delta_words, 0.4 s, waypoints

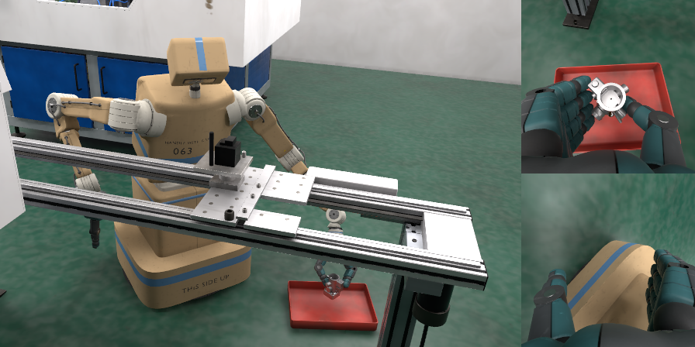R -591 1096 1690, 2 90 44, 20 -44 88, 156, tips 0 -96 181, 43 93 184, 14 93 184, -14 93 184, -43 93 184. L 358 1235 1546, -2 77 -63, -100 0 4, 49, tips 0 34 179, 43 -40 183, 14 -40 183, -14 -40 183, -43 -40 183. Camera 1367, 2 44 90, 100 -5 0

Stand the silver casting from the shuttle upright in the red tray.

R right 0t500500500i500500500m500500500r500500500l500500500 L down 40 close 15t500475493i500514497m500514497r500513497l500513498
